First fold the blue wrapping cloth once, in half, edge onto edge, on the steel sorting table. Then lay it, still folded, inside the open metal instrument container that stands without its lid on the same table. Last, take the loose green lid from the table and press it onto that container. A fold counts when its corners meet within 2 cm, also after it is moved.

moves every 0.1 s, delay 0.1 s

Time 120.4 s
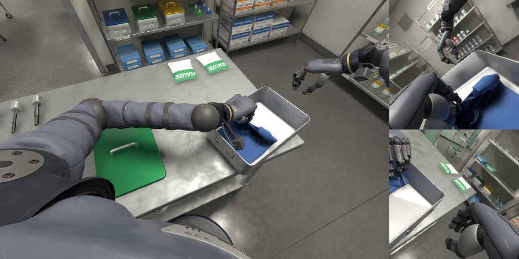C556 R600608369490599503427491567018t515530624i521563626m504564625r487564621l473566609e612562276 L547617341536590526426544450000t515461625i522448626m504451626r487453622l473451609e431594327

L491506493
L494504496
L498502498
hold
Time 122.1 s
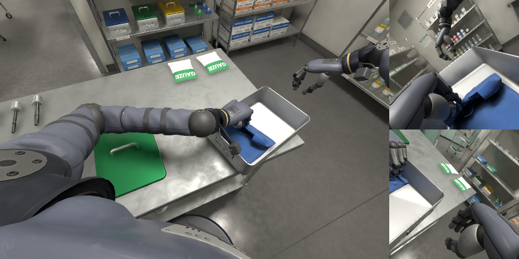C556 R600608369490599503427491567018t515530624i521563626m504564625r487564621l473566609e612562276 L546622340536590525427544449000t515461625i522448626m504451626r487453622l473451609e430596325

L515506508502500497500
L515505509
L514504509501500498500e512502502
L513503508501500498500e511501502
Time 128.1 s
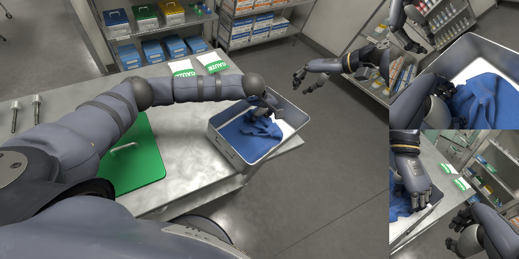C556 R600608369490599503427491567018t515530624i521563626m504564625r487564621l473566609e612562276 L565629351500600500414500449051t516487624i521420625m505422625r488423622l472421609e463582336

L502506501500502500500t500508500i500493500m500492500r500496500l500496500
L502507501500502500500t499505500m500494500r500497500l500497500
L502507501500502501500t499506500i500494500m500492500r500495500l500495500
L502507501500502501500t499504500l500497500
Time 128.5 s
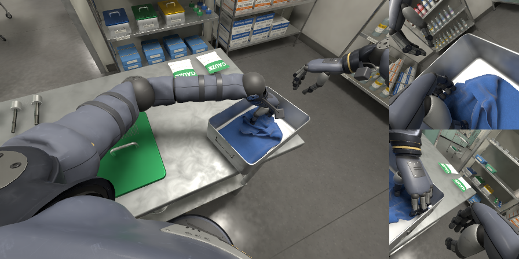C556 R600608369490599503427491567018t515530624i521563626m504564625r487564621l473566609e612562276 L566629352500600500413500451066t516494624i521413625m504414625r488418622l472416609e464581336

L501507501t499494500i500502500m500500501r500502500l500502500
Lt500486500i500507500m500505500
Lt500481499i500509500m500507500
Lt500484499i500507500
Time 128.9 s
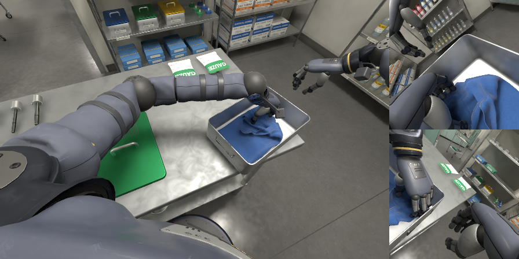C556 R600608369490599503427491567018t515530624i521563626m504564625r487564621l473566609e612562276 L567629352500600500412500453061t515491624i521415625m504414625r488419622l472417609e465581336

Li500505500m500504500r500503500l500503500
Lt500496500i500505500m500504500r500505500l500505500
Lt500500501r500505500l500505500
Lm500503500r500504500l500504500
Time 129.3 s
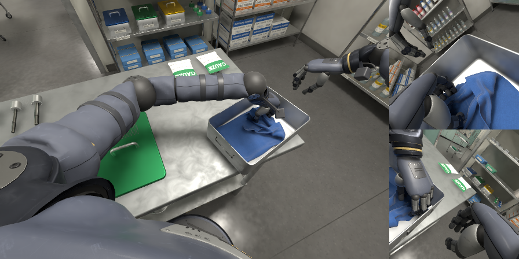C556 R600608369490599503427491567018t515530624i521563626m504564625r487564621l473566609e612562276 L567629352501600501412501453044t515479623i521420625m505420625r488423622l472421609e465581336

L499507500t500501501r500503500l500503500
Lr500503500
Lm499501500l500502500
Lt500503501m499500501r500499500l501500500
L498507499t500504501r500498500l500496501
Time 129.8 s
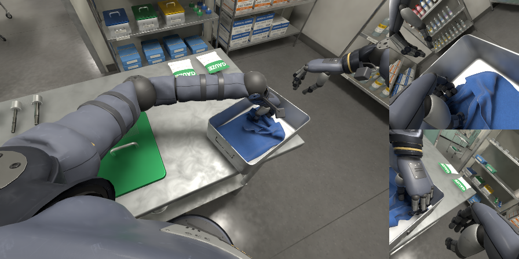C556 R600608369490599503427491567018t515530624i521563626m504564625r487564621l473566609e612562276 L567629352500600500412500453041t515478624i521422625m504422625r488427622l472425609e465581336

L497507499t500512500i500493500m500493500r500488500l500488500
L496507499t500513501m500492501r500491500l500488500
L496507499t500513500i500493500m500493500r500491500l500493499
L496507499t500518500i500489500m501488500r500490500l501496499
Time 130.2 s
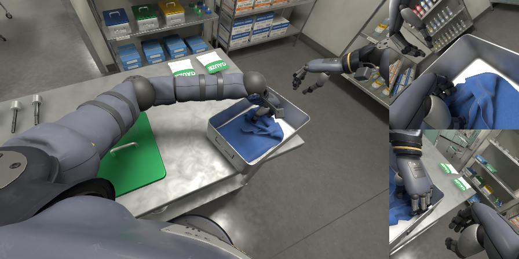C556 R600608369490599503427491567018t515530624i521563626m504564625r487564621l473566609e612562276 L567629352500600500412500453055t515487624i521416625m504417625r488417622l472412609e465581336

L497507499t501517499i500492500m501488500l500494498
Lt501514499i500494500m501489500
Li500497500
hold
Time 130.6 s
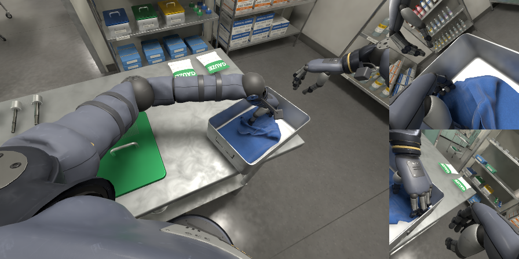C556 R600608369490599503427491567018t515530624i521563626m504564625r487564621l473566609e612562276 L566629351500600501412501453082t515504624i521407625m505407624r488408622l472406608e464581336

Lt500493501i500503500m499501501r500505500l500505502
Lt500486502i500507501m499504501
L499500500t500482502i500509501m499506501
L499491500t500484501
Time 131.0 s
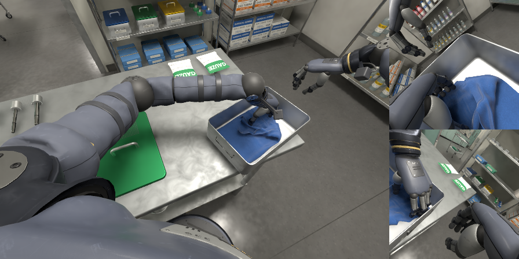C556 R600608369490599503427491567018t515530624i521563626m504564625r487564621l473566609e612562276 L566629351500600501412501453075t515499625i521411626m504408625r488413622l472411609e464581336

L500481500i500504500m500504500r500502500l500502500
L499474499t500497499i500502499m500503499r500504500
L497475497500499500500t500501500m500502500r500503500
L495480495500496500500t500503500i500499500r500501500
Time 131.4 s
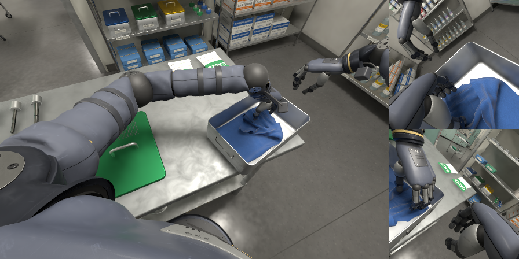C556 R600608369490599503427491567018t515530624i521563626m504564625r487564621l473566609e612562276 L565621351500600500412500452056t515486625i521417626m504413625r488416622l472413609e463578337

L495486495500492500500t500506499i500496500m500499500r500497500l500498500
L495490495499490500500t500503499i500499500m500502500r500499500l501499500
L494492495499489500500i500501500l501501500
L493493494500488501500t500499500i500501500m500501500l500500499
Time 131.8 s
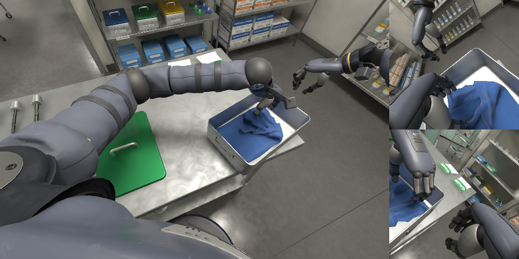C556 R600608369490599503427491567018t515530624i521563626m504564625r487564621l473566609e612562276 L563615349500600499418500442061t515491624i521415625m504414625r488415622l473412609e463576338

L493493493500488501500t500498500r500504500l500504500e501496501
L493493492500489500500t500493500i500502500m500501500r500506500l500506500
L493494492500489500500t500496500i500504500m500504500r500503500l500504500
L492494493500488501500t500495500i500505500m500506500r500504500l500504500
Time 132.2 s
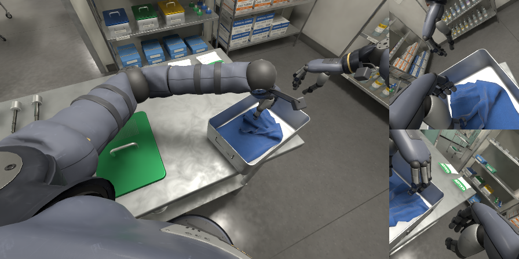C556 R600608369490599503427491567018t515530624i521563626m504564625r487564621l473566609e612562276 L560612346500600500430500429056t515487624i521417626m504416625r488419622l473418609e463576338

L493494493500488501500t500496500i500505500m500505500r500505499l500505500
L493494492500489500500i500505500m500505500r500505499l500505500
L492494492500489500500t500497500i500505500m500505500r500505500l500505500
L492493493500489500500t500497500i500505500m500505500r500504500l500504500
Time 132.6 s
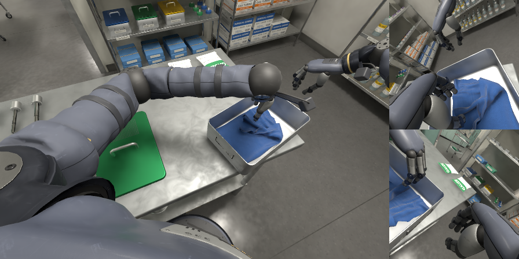C556 R600608369490599503427491567018t515530624i521563626m504564625r487564621l473566609e612562276 L557610343500600500443500418045t515482624i521423626m504423625r488425621l473423609e464576338

L493494493500489501500t500497500i500506500m500505500r500505500l500504500
L493494493499490501500t500496500i500505500m500505500l500503500
L495496495499493500500t500496500m500504500
L498498498500497500500t500501500m501500500
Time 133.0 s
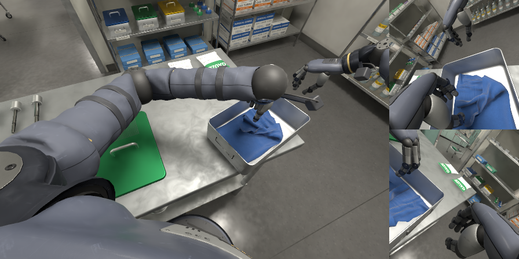C556 R600608369490599503427491567018t515530624i521563626m504564625r487564621l473566609e612562276 L554607340499600499456499410034t515479624i521430626m504429625r488430621l473428609e466576337

Lt500496499i500503499m500501499
Lt500498500i500501500m500501500
Lt500496500i500502500
L498506497t500493499i500504499m500502500
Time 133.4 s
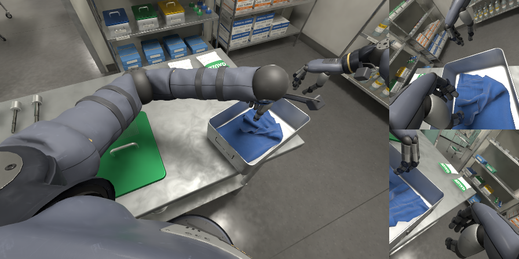C556 R600608369490599503427491567018t515530624i521563626m504564625r487564621l473566609e612562276 L553607340499600499458499409030t516476624i521432625m504430625r488430621l473428609e466576337

L494515493t499500500i500499500m500500501e494506499
L491523490m500499500e491510498
L490527489501499500500m500499500e490514496
L491526491e491514495
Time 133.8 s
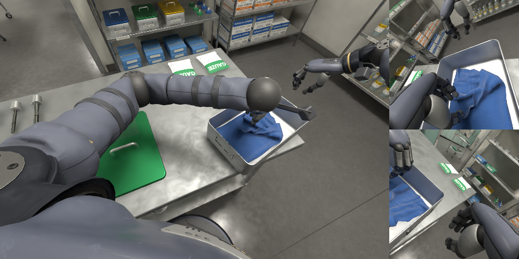C556 R600608369490599503427491567018t515530624i521563626m504564625r487564621l473566609e612562276 L551614337499600499458499409028t515474624i521432625m504431625r488430621l473428609e464578337

L494522493
L497517496
L499516499
L500515500
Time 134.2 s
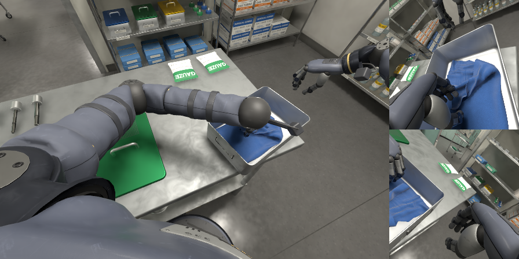C556 R600608369490599503427491567018t515530624i521563626m504564625r487564621l473566609e612562276 L549623334499600500458500409029t515475624i521431625m504430625r488430621l473428609e461584335

L500514500
L500510500
hold
L499501500
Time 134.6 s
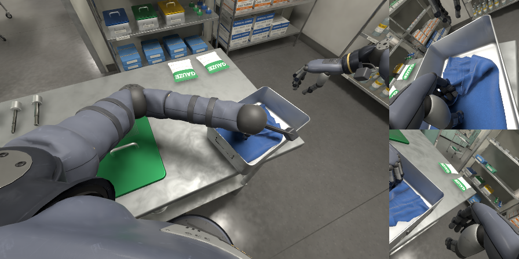C556 R600608369490599503427491567018t515530624i521563626m504564625r487564621l473566609e612562276 L549628334499600500458499409029t515475624i521431625m504430625r488430621l473428609e460587334

hold
Li500501500m500501500l500501500
Lt500496500i500505500m500505500r500504500l500505500
L501500501
L501500502i500505500m500505500r500504500l500505500
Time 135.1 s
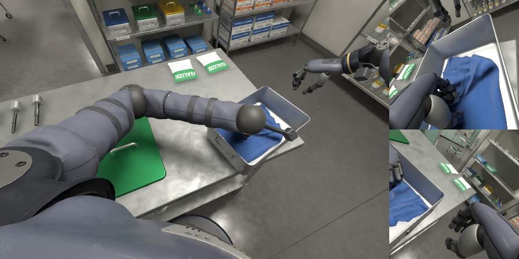C556 R600608369490599503427491567018t515530624i521563626m504564625r487564621l473566609e612562276 L548628334499600500458499409025t515473624i521434625m504433625r488432621l472431609e460587334

L501500502t500497500i500505500m500505500r500504500l500505500
L501500502t500497500i500505500m500505500r500504500l500505500
L501499502t500497500i500505500m500505500r500504500l500505500
L501499502t500497500i500505500m500505500r500504500l500505500
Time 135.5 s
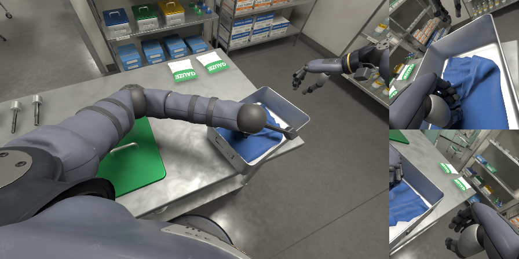C556 R600608369490599503427491567018t515530624i521563626m504564625r487564621l473566609e612562276 L549628335499600500458499409015t515469624i521440626m504440625r488437621l472437609e460587334

L501500501t500497500i500506500m500505500r500504500l500505500
L501500501t500496500i500506500m500505500r500505500l500505500
Li500506500m500505500r500505500l500505500
Lt500496500i500506499m500505500r500505500l500506500
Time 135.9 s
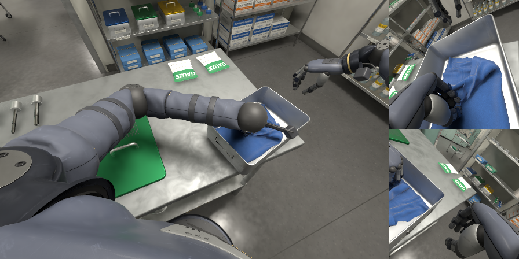C556 R600608369490599503427491567018t515530624i521563626m504564625r487564621l473566609e612562276 L549628336499600500458499409004t515465624i521447626m504446626r488443621l472444609e461586334

Lt500496500i500506498m500506499r500505500l501506500
Lt500496501m500505500r500505500
Lt500495500i500503499r500505500
Lt500493500r500505500
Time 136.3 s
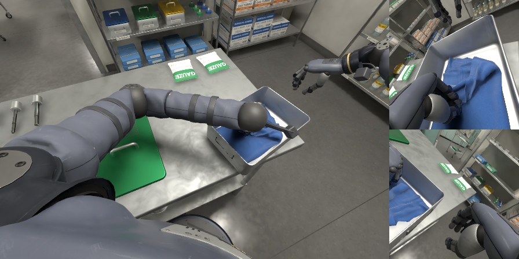C556 R600608369490599503427491567018t515530624i521563626m504564625r487564621l473566609e612562276 L549628336499600500458500409000t514464625i521451625m504452626r488449622l473450609e461586334

Lt501491499
Lt501493498i499502499m500502498
Lt501488496i499506498m500504498
Lt502483494i499509497m501506497
Lt502481493i499510496m501506497
L500496500500501500500
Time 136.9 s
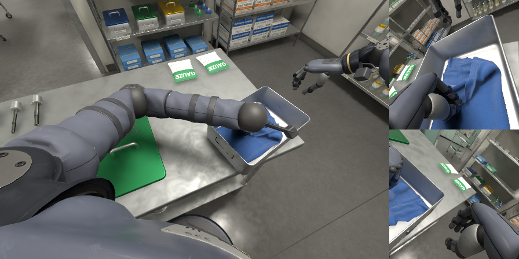C556 R600608369490599503427491567018t515530624i521563626m504564625r487564621l473566609e612562276 L549628336499600500458500409000t514461625i522450626m504451626r488453622l473451609e461586334

L500491501
L501489502500502500500
L502489502500502500500
L503489504501504499500e501491504
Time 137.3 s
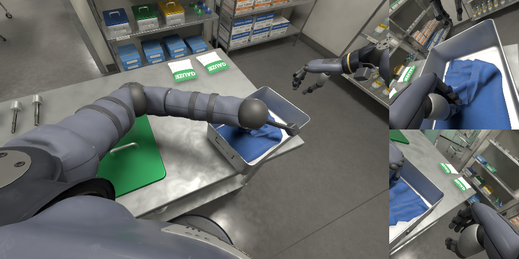C556 R600608369490599503427491567018t515530624i521563626m504564625r487564621l473566609e612562276 L550625336499600500457499410000t514460625i522450625m504451626r488453622l473451609e461585334

L504489505502505499500e499490505
L505490508503507499500
L507490510504508499500
L509491511504509499500
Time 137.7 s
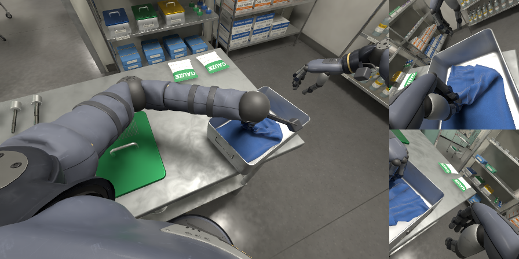C556 R600608369490599503427491567018t515530624i521563626m504564625r487564621l473566609e612562276 L551621339500600502450502413000t514460625i522450625m504451626r488453622l473451609e460581336

L509491512504509499500
L508492511504508499500
L507493509504507499500
L505496506503505499500
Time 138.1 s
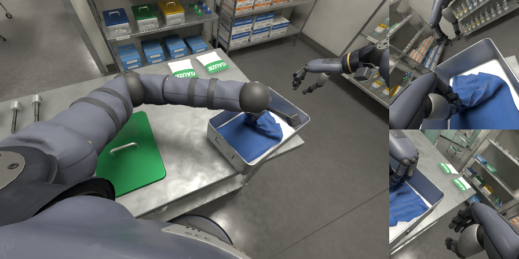C556 R600608369490599503427491567018t515530624i521563626m504564625r487564621l473566609e612562276 L555617344502600508440508421000t514460625i522450625m504451626r488453622l473451609e460578337

L502498503501502499500
L500500500
hold
hold
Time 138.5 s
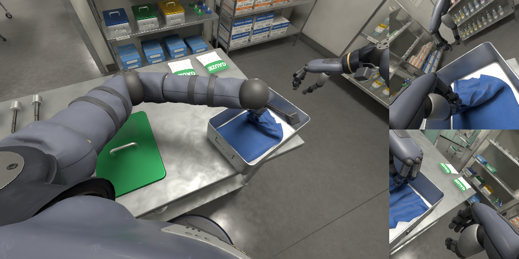C556 R600608369490599503427491567018t515530624i521563626m504564625r487564621l473566609e612562276 L557616345504599510436510424000t514460625i522450625m504451626r488453622l473451609e460578338

hold
L504498505502503499500
L509497510504506498500
L512496513505509498500
L514496514506510497500
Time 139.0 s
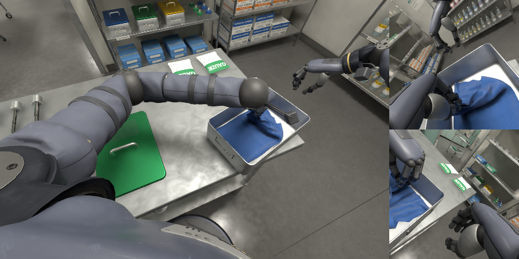C556 R600608369490599503427491567018t515530624i521563626m504564625r487564621l473566609e612562276 L559615347505599513433513427000t514460625i522450625m504451626r488453622l473451609e459577338

L514497515506510496500
L513500514506509496500e500497501
L511503512505508496500
L511504511505508496500
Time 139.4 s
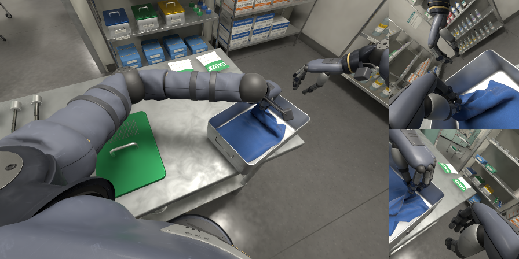C556 R600608369490599503427491567018t515530624i521563626m504564625r487564621l473566609e612562276 L565614354512597520424522438000t514460625i522450625m504451626r488453622l473451609e459576338

L510504510505507497500
L508504508504506497500
L505502504
L501501502501501499500
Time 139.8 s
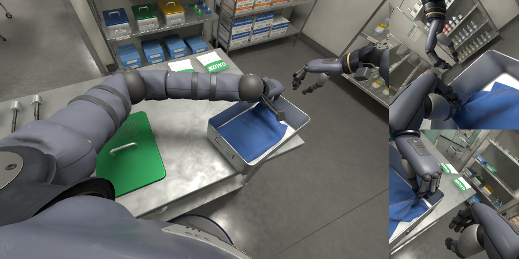C556 R600608369490599503427491567018t515530624i521563626m504564625r487564621l473566609e612562276 L569616358519595525420530448000t514460625i522450625m504451626r488453622l473451609e459577338

hold
hold
hold
hold
L502506501503500499500
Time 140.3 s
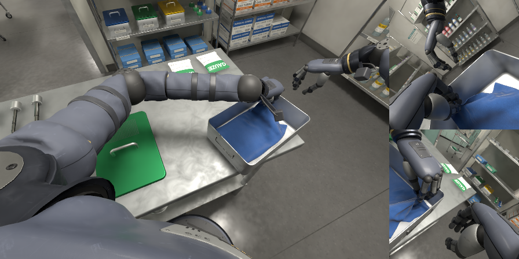C556 R600608369490599503427491567018t515530624i521563626m504564625r487564621l473566609e612562276 L570616359520595525419531449000t514460625i522450625m504451626r488453622l473451609e459577338

L503513503506500497500
L503516503507500496500
L503515503506500496500
L502514502505500497500
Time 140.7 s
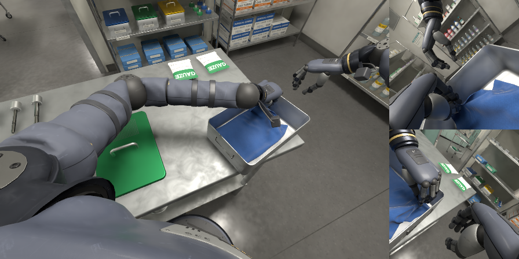C556 R600608369490599503427491567018t515530624i521563626m504564625r487564621l473566609e612562276 L571620360523592531421537452000t514460625i522450625m504451626r488453622l473451609e459582336

L502512502505499498500
L501512501505499498500
L501511501504500498500e500508496
L500507501503500499500
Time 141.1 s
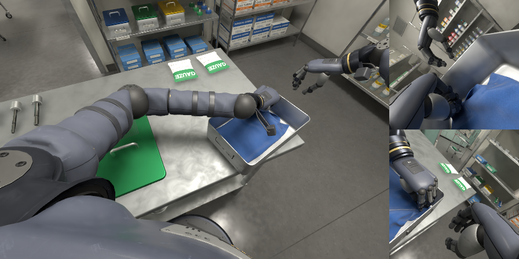C556 R600608369490599503427491567018t515530624i521563626m504564625r487564621l473566609e612562276 L572626361526589538422543454000t514460625i522450625m504451626r488453622l473451609e459588333

hold
hold
hold
hold
